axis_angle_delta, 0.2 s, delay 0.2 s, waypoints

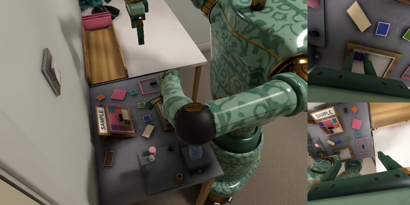R 433 -196 320, 0 0 -100, 0 -100 0, 110. L 377 14 31, 0 0 -100, -1 -100 0, 28. Base. Camera 547 514 746, -14 -64 -76, -96 27 -5

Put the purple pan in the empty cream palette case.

right position: -0.1 0.0 0.0
left position: 0.0 0.0 0.0; rotation: 0.66 0.35 -0.67 0.3; gripper: 7.1
base: 0.0 0.0 0.0
